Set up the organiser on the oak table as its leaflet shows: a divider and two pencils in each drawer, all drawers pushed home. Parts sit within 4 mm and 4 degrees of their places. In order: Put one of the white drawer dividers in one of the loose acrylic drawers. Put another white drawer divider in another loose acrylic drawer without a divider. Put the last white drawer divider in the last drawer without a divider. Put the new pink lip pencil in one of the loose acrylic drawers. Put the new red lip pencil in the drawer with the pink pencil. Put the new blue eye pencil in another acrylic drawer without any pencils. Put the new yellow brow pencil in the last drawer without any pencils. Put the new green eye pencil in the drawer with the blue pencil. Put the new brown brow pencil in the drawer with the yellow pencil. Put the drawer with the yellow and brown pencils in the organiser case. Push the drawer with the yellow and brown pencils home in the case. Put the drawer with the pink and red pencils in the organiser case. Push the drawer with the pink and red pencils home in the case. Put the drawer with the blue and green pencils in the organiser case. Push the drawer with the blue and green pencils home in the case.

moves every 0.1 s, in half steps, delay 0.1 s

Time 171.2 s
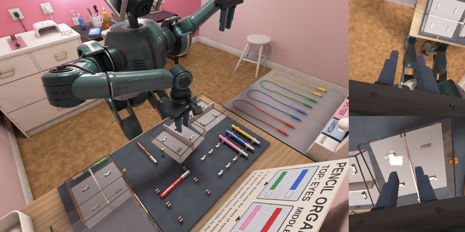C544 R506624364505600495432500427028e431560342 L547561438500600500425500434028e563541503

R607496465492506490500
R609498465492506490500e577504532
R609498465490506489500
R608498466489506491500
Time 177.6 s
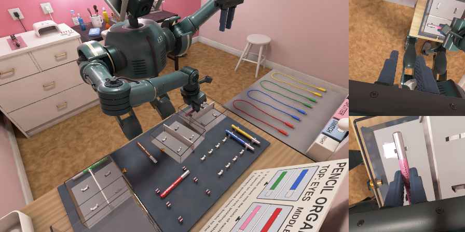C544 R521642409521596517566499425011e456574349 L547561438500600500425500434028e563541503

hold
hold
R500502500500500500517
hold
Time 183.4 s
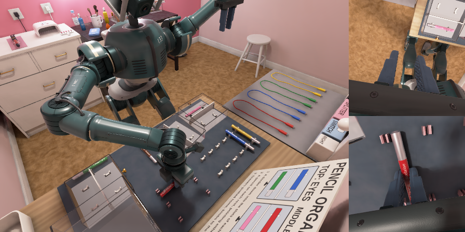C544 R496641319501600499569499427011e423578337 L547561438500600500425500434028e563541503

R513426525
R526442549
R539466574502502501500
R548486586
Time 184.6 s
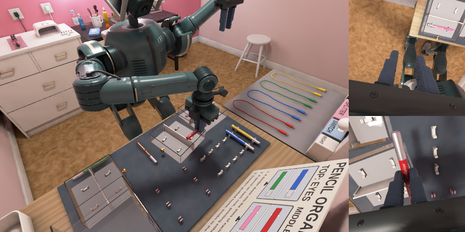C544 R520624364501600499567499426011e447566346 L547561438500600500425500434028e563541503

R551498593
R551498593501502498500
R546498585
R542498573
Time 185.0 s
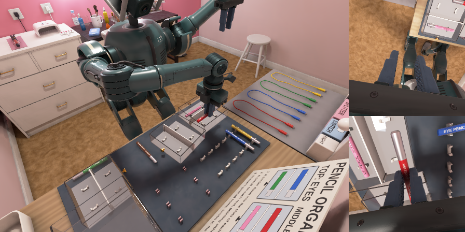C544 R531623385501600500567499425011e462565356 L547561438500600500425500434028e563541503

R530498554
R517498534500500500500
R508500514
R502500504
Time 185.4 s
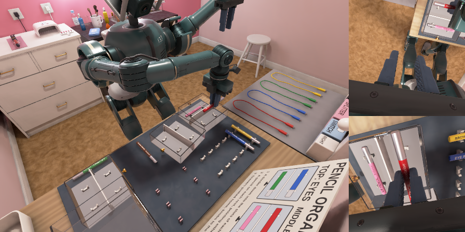C544 R538623397501600500566500425011e470565364 L547561438500600500425500434028e563541503

hold
hold
R494510494
R487522487
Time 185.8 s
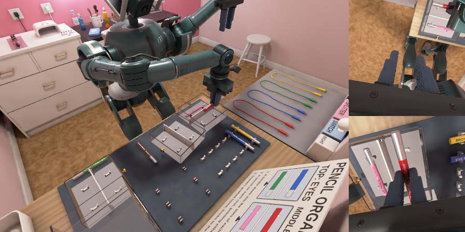C544 R538623397501600500566500425011e470565364 L547561438500600500425500434028e563541503

R480540483
R480552483
R486558489
R496554495e499518494
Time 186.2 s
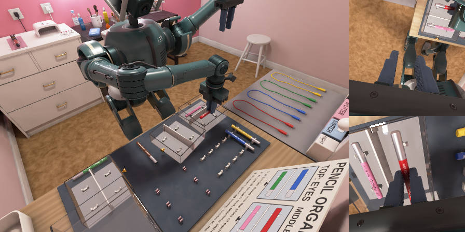C544 R534632394501600500566500425011e468569360 L547561438500600500425500434028e563541503

R500542500
R500528500
R500520500
R500516500
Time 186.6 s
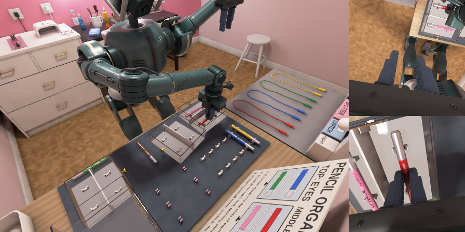C544 R534641394501600500566500425011e468572359 L547561438500600500425500434028e563541503

R500510500
hold
hold
R500502500500500500517
hold
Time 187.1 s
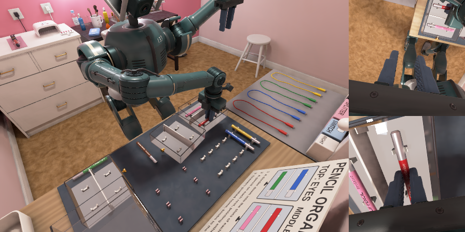C544 R534642394501600500566499425011e468573359 L547561438500600500425500434028e563541503

hold
R500500500
hold
hold
R500490500
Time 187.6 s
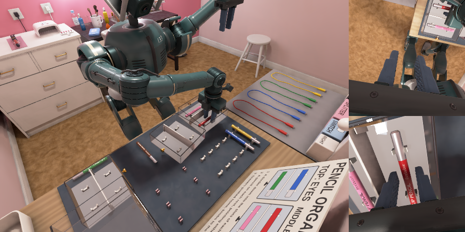C544 R534642393501600500566499425028e468573359 L547561438500600500425500434028e563541503

R500472500
R500456500500498500500
R498450499498492499500
R501450498496476500500
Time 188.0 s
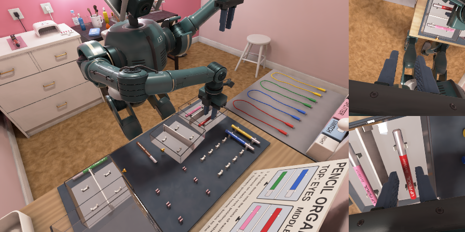C544 R534636393501600500567499426028e468571359 L547561438500600500425500434028e563541503

R501454498492454502500
R503460495489440503500
R507466488487434501500
R516474482487430501500
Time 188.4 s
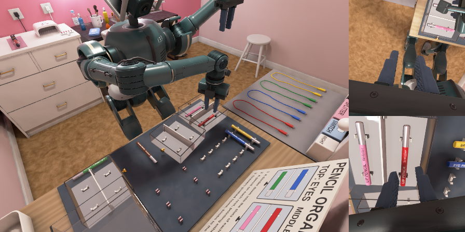C544 R534626393501600493589496454028e467566361 L547561438500600500425500434028e563541503

R522482476487430501500
R525488471486430500500
R529492469486430500500
R532496468487430501500
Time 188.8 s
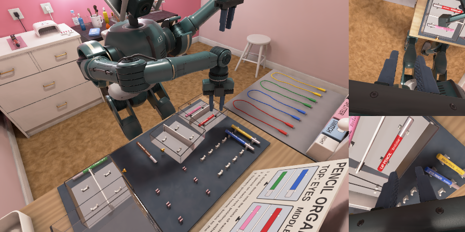C544 R539622387507599485600494505028e468564362 L547561438500600500425500434028e563541503

R533498466487430501500
R529496469488436500500
R526496474490446501500
R522498480493458500500
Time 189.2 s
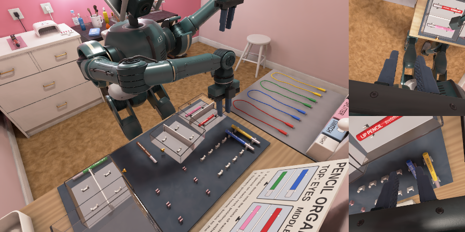C544 R546622380514597481586497551028e468565362 L547561438500600500425500434028e563541503

R515500488496472500500
R507500493496484500500
hold
hold
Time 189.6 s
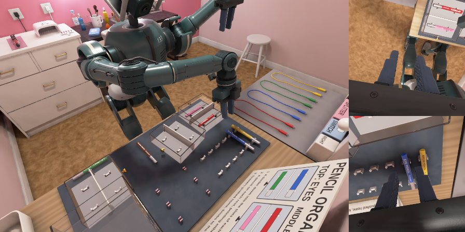C544 R548621378518596480575500566028e468566362 L547561438500600500425500434028e563541503

hold
R507508488
R519520474
R536538454
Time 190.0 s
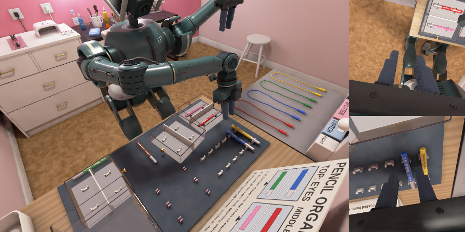C544 R549623376518596480575500566028e469567362 L547561438500600500425500434028e563541503

R546548441
R543554442
R536554454501500498500
R521550473
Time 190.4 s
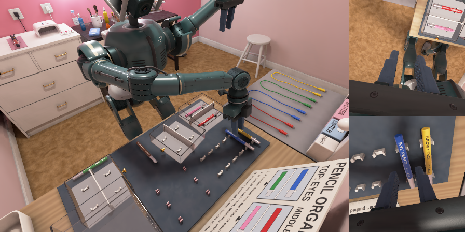C544 R558633365517597481575500566028e473574365 L547561438500600500425500434028e563541503

R509544489
R501534498
R500524500
R500512500
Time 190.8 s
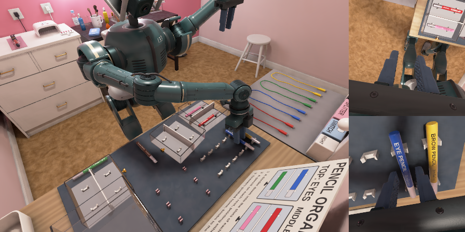C544 R560642363518597481575499566028e476580367 L547561438500600500425500434028e563541503

R500504500
hold
hold
R500500500500500500472
hold
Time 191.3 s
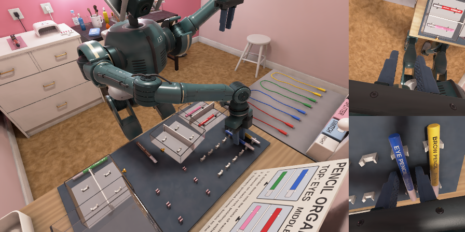C544 R560643363518596481575499566027e476581367 L547561438500600500425500434028e563541503

hold
hold
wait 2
R500498500
R500486500
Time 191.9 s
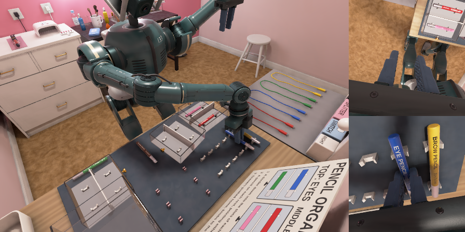C544 R560643363518596481575499566011e476581367 L547561438500600500425500434028e563541503

R500468500
R500446500
R494430501500498500500
R472432506500496500500
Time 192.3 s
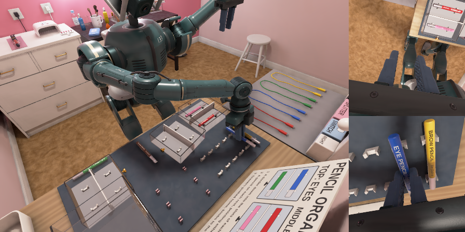C544 R560636363518596481575499566011e475578367 L547561438500600500425500434028e563541503

R447446514499494502500
R423470521501494503500
R409488525502494501500e429468444
R400498527502494501500
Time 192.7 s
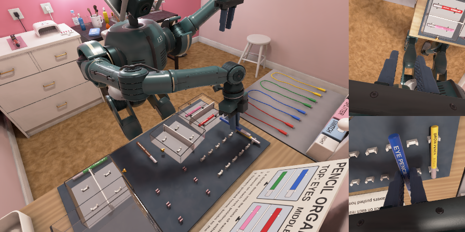C544 R550625365519596481572500569011e467569359 L547561438500600500425500434028e563541503

R398500528
R398500528501496503500
R399500529501494503500
R399500529502494501500
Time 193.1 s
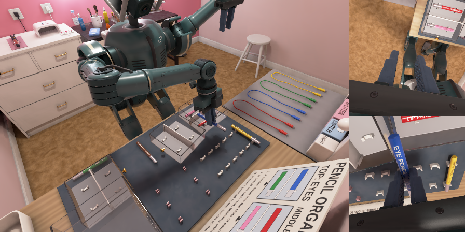C544 R529624371520596481570500572011e451565348 L547561438500600500425500434028e563541503

R400500527502496501500
R409498525502496501500
R422500522501496503500
R443502516
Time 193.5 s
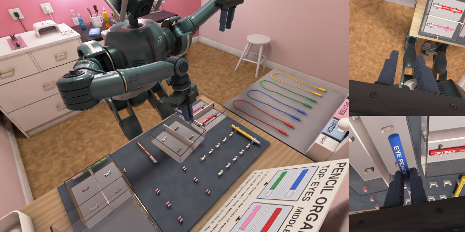C544 R508623377521596483567499575011e436563343 L547561438500600500425500434028e563541503

R464500508
R483500504500498500500
hold
hold
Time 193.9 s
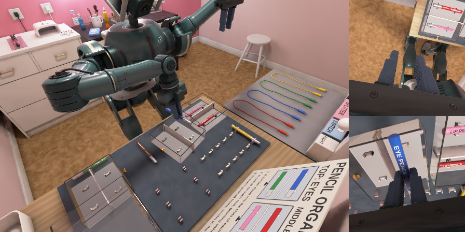C544 R499623379520596483566500576011e430563341 L547561438500600500425500434028e563541503

hold
R509510494
R518520486e509506501
R528536478
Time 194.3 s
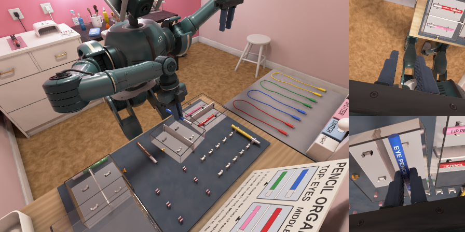C544 R501625378520596483565500576011e431563341 L547561438500600500425500434028e563541503

R530548474
R521556482
R509554494
R501542498
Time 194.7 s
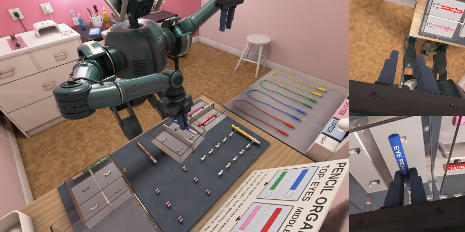C544 R506635374520596483565500576011e434568341 L547561438500600500425500434028e563541503

R500532500
R500524500
R500518500
R500510500
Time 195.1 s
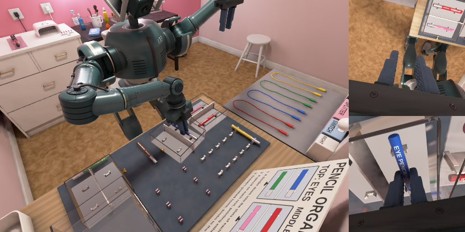C544 R506642374520596483565500576011e435572340 L547561438500600500425500434028e563541503

hold
hold
R500500500500500500517
hold
hold
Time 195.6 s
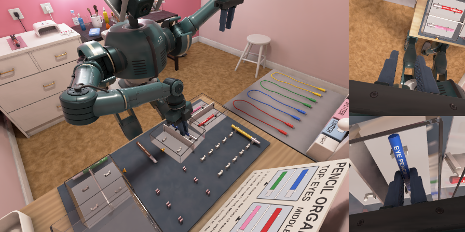C544 R506643374520596483565500576011e435573340 L547561438500600500425500434028e563541503

hold
hold
hold
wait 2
R500490500
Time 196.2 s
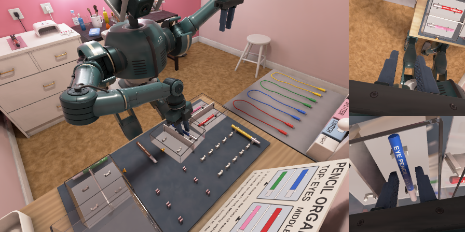C544 R506643374520596483565500576028e435573340 L547561438500600500425500434028e563541503

R500474500
R500450500500502500500
R498424499
R511420502502504501500e500452512
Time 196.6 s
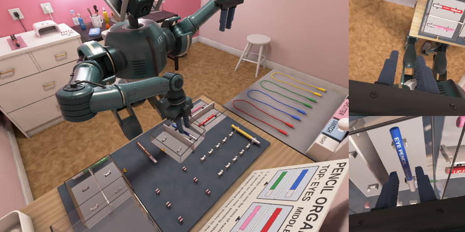C544 R506635374520596483566500575028e435570340 L547561438500600500425500434028e563541503

R531436507500504500500e524460518
R560460514500506500500
R585482518500508500500
R599494522500508500500
